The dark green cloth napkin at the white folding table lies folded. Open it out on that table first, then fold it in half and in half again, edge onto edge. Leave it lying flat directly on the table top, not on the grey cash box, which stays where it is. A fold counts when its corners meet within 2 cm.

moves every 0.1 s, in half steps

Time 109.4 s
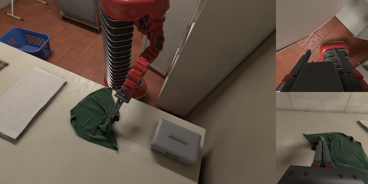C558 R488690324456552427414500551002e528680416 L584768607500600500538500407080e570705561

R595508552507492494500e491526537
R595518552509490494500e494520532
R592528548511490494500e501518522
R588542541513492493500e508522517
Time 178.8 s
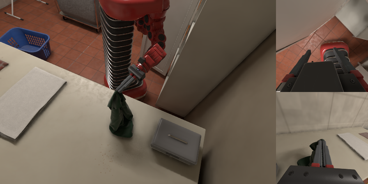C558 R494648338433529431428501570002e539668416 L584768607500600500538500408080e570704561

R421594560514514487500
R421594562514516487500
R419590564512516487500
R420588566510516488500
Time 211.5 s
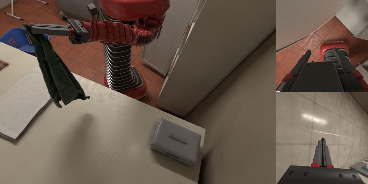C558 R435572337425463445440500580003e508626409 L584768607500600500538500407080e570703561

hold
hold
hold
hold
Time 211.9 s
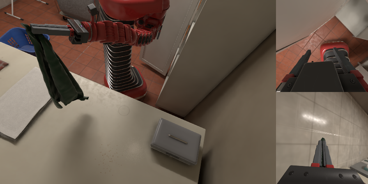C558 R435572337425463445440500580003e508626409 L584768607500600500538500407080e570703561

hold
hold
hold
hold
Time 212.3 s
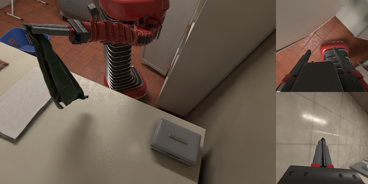C558 R435572337425463445440500580003e508626409 L584768607500600500538500407080e570703561

hold
hold
hold
R522500489500494500500
R548500476500490500500
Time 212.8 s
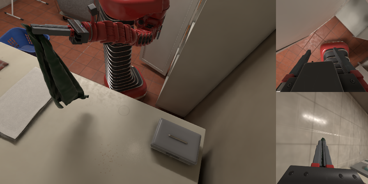C558 R435572337426463444440500580003e508626409 L584768607500600500538500407080e570703561

R574500464502486500500
R586502460502484500500e545514482
R591502456502482498500e543514483
R591502454502482498500
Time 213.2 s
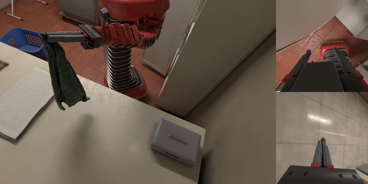C558 R449573330431464437433500574003e515627407 L584768607500600500538500407080e570703561

R593500454502482498500
R595500454502480500500
R595502456502480500500
R595502456502480500500
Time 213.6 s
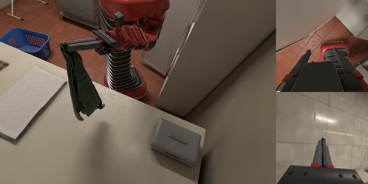C558 R463573323437465430426500567003e521629405 L584768607500600500538500407080e570703561

R595502456502482498500
R597502457500482498500
R596502461500482500500
R597502463500482500500
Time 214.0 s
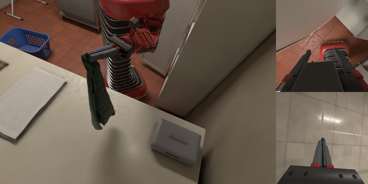C558 R476573316443466425420500561003e528630403 L584768607500600500538500407080e570703561

R597502465500482500500
R597500467500482500500
R597500467500482500500
R597498467500482500500
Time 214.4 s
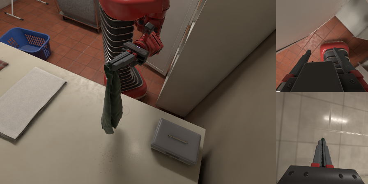C558 R493574310451466420415500552003e534630401 L584768607500600500538500407080e570703561

R597498467500482500500
R594500470500484500500
R582500473500486500500
R569502477500488500500
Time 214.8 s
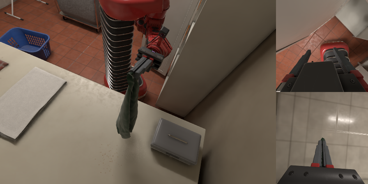C558 R507574305458465416411500545003e541630401 L584768607500600500538500407080e570703561

R544500485
R523500493500494500500
hold
hold
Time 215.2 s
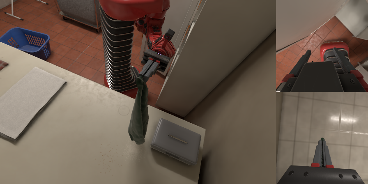C558 R512575304460466415409500542003e544629400 L584768607500600500538500407080e570703561

hold
hold
hold
hold
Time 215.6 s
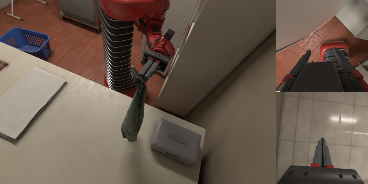C558 R512575304461466415409500542003e544629400 L584768607500600500538500407080e570703561

R496496503
hold
hold
hold
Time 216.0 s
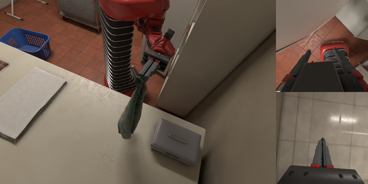C558 R512574304461466415409500542003e543629400 L584768607500600500538500407080e570703561

hold
hold
hold
hold
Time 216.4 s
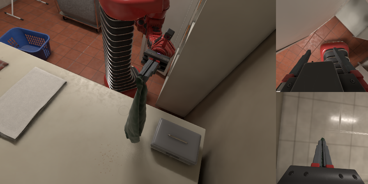C558 R512574304461466415409500542003e543629400 L584768607500600500538500407080e570703561

hold
hold
hold
hold
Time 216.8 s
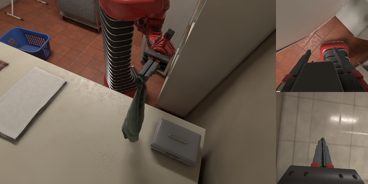C558 R512574304461466415409500542003e543629400 L584768607500600500538500407080e570703561

hold
hold
hold
hold
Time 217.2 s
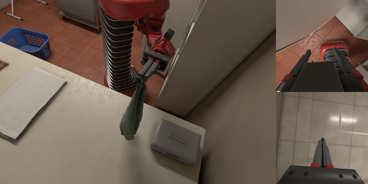C558 R512574304461466415409500542003e543629400 L584768607500600500538500407080e570703561

hold
hold
hold
hold
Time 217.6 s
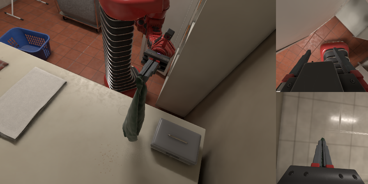C558 R512574304461466415409500542003e543629400 L584768607500600500538500407080e570703561

hold
hold
hold
hold
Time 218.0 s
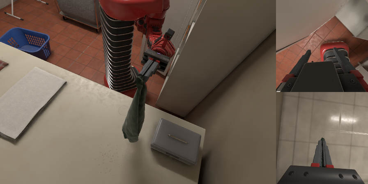C558 R512574304461466415409500542003e543629400 L584768607500600500538500407080e570703561

hold
hold
hold
hold
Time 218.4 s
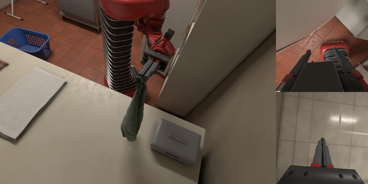C558 R512574304461466415409500542003e543629400 L584768607500600500538500407080e570703561

hold
hold
hold
hold
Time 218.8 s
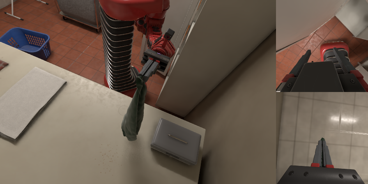C558 R512574304461466415409500542003e543629400 L584768607500600500538500407080e570703561

hold
hold
hold
hold
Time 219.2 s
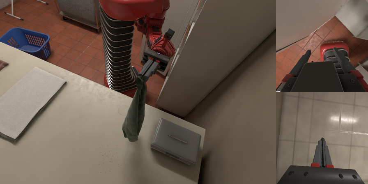C558 R512574304461466415409500542003e543629400 L584768607500600500538500407080e570703561

hold
hold
hold
hold
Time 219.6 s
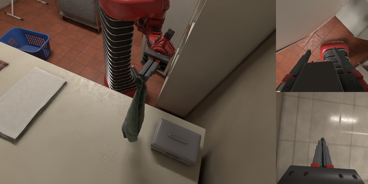C558 R512574304461466415409500542003e543629400 L584768607500600500538500407080e570703561

hold
hold
hold
hold
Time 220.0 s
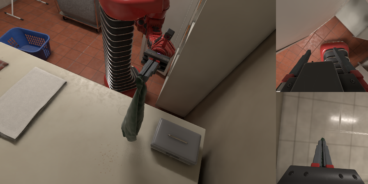C558 R512574304461466415409500542003e543629400 L584768607500600500538500407080e570703561

hold
hold
hold
R496502501502500500500
R496530501507500496500
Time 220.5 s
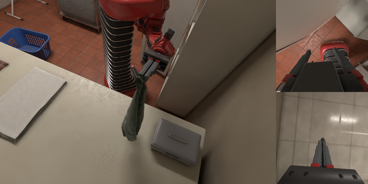C558 R512574304461466415409500542003e543629400 L584768607500600500538500407080e570703561

R494562501515500493500
R486594511522502489500
R475610526526504486500e478578505
R464610544528506486500
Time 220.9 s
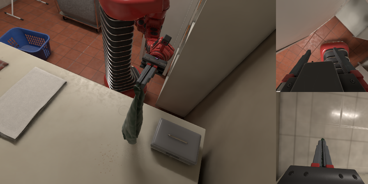C558 R511586305459475412409500542003e542637400 L585768607500600500538500407080e570703561

R452604561527508484500
R442596573526510486500
R439586578524512487500
R445574569520512490500
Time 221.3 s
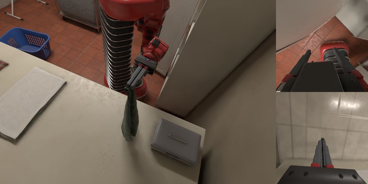C558 R505599313455488411411500545003e539649403 L584768607500600500538500407080e570703561

R454558555516510490500
R464550542512510491500
R467540538511508492500
R467544538511508494500
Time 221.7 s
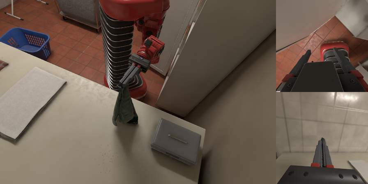C558 R498610322451498413413500549003e538654405 L584768607500600500538500407080e570703561

R459558549512510491500
R450576562514514491500
R445590569518516488500e468552523 Le500498500
R442592573518518488500e454550532 Le500500500
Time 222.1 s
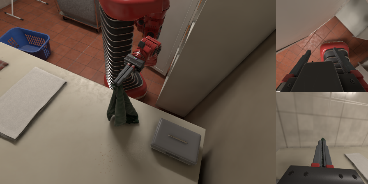C558 R492620329447506416416502554003e536660407 L584768607500600500538500407080e570703561

R443598577520518488500e444546544 Le500498500
R443594577520518488500e437542552
R442596575520518488500e431538559
R440598576518518488500e426536565
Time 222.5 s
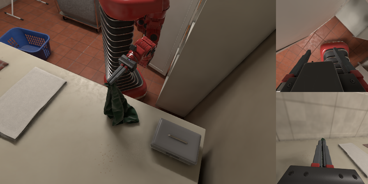C558 R483635341440517422421501561003e526668415 L584768607500600500538500407080e570703561

R442596575516520488500e425530573 Le498504498
R440600574514520489500e424530577
R442596573512522489500e431524580
R442600575512522489500
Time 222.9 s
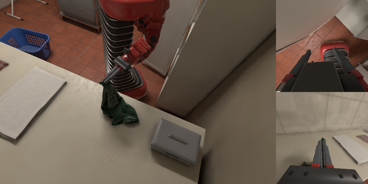C558 R475650352434525429427501568003e515674426 L584768607500600500538500408080e569703561

R440600576512522487500
R440600576512520487500
R440596576512520487500
R439596578512522487500e466550544 Le500500500
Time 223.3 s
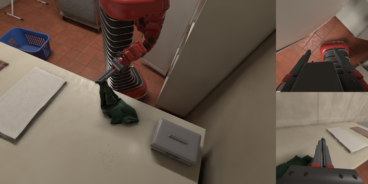C558 R467665363429532438435500576003e507680436 L584768607500600500538500407080e569704561

R437596581510522488500e470554541
R438590583506524491500
R436588585506526491500
R434590587506526491500
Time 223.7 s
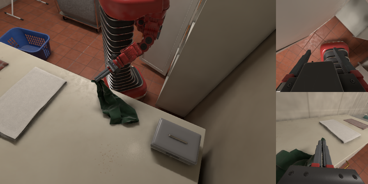C558 R459678373425538447442500582003e502688443 L584768607500600500538500407080e569703561

R434584587504526491500
R434584587505526493500
R436584587505528493500
R436582587505528493500
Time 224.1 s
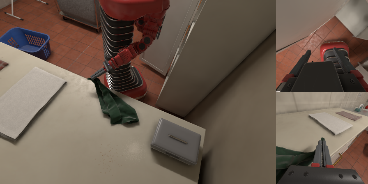C558 R448693388419543460455500590003e499695451 L584768607500600500538500407080e569703561

R438582586505524493500
R440578582503522493500e488550551
R448570572501518496500e493548542
R457558558501516496500e500544531
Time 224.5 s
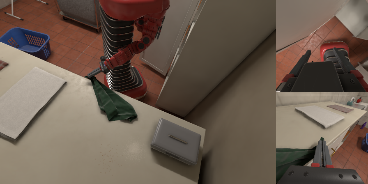C558 R440705400416546470467500594003e497702459 L584768607500600500538500407080e570704561

R473538538
hold
R493504508
hold
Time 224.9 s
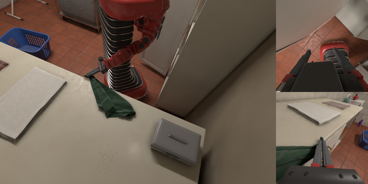C558 R436710405416547474471500596003e497706462 L584768607500600500538500407080e570703561

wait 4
R500500498
hold
hold
hold
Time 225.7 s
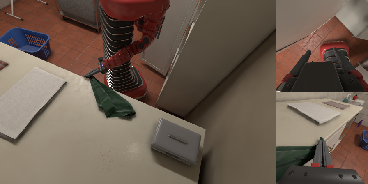C558 R436710404416547474471500596003e497706461 L584768607500600500538500407080e570703561

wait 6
R498498500500500500528
hold
hold
hold
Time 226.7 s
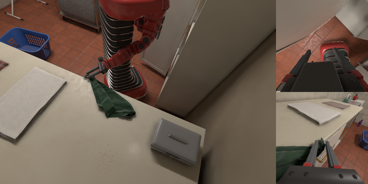C558 R436710404416547474471500596025e497706461 L584768607500600500538500407080e570703561

hold
hold
hold
hold
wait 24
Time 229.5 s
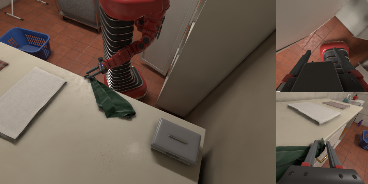C558 R436710404416547474471500596031e497706461 L584768607500600500538500407080e570703561

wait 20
R505470497497500507540
R516440487496500511540
R539422461496494511540
R560420436499486506540
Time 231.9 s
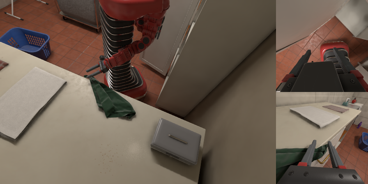C558 R438705403414544474471500596040e497703459 L584768607500600500538500407080e570703561

R582432413500480500533
R592440401504476497500
R598446394503476495500e531434434
R598450394503476493500e531428434
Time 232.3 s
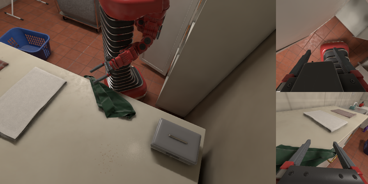C558 R451693388418544464460500592080e501695449 L584768607500600500538500407080e570704561

R600460391506472491500
R601468389507468486500
R603480385513464483500
R604492380514460481500
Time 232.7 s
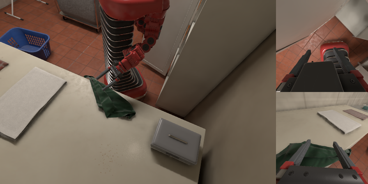C558 R466688371427550454446499584080e507685438 L584768607500600500538500407080e570704561

R603496378516458478500
R602502383518456478500
R592502393514460481500
R581504409513464483500
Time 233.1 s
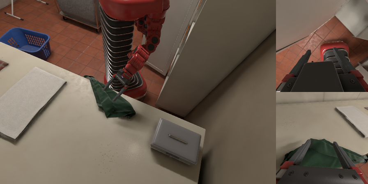C558 R481688353444562446430499571080e517678426 L584768607500600500538500407080e570704561

R556502437508476488500
hold
hold
R502498498500496500500
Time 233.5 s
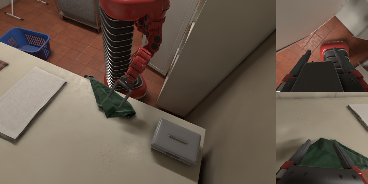C558 R488689345453567443423500564080e522675421 L584768607500600500538500407080e570704561

hold
R498498500
hold
R498500500500500500476
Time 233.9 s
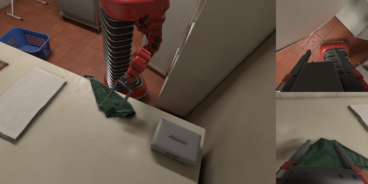C558 R489689345453567442422500563080e522675421 L584768607500600500538500407080e570704561

R499520506500498500500
R501544514500496500500
R503572522498494500500
R505590523500492498500
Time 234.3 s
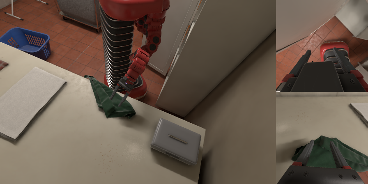C558 R489695347454566441421500561056e519679424 L584768607500600500538500407080e570704561

R505596522502492498500
R503590516503494495500
R502566510
R501536504
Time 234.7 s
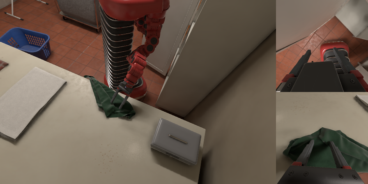C558 R490708349456568441419500559056e515689430 L584768607500600500538500407080e570704561

hold
hold
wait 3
R498500502
R498504502
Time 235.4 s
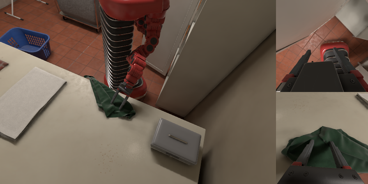C558 R490709349457568441419500559056e514690430 L584768607500600500538500407080e570704561

R498506502
R498508500
R498506500
R498508500
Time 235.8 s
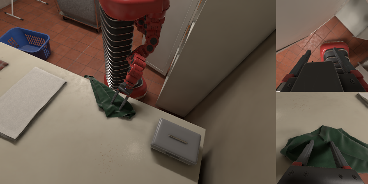C558 R490711349457568441419500559056e514691431 L584768607500600500538500407080e570704561

R498508502
R498508502
R498508502
R498498500
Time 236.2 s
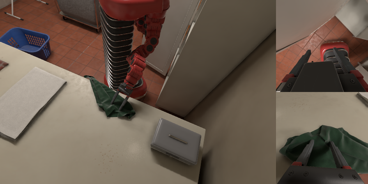C558 R490712349457568440419500559056e514691431 L584768607500600500538500407080e570704561

hold
hold
hold
hold
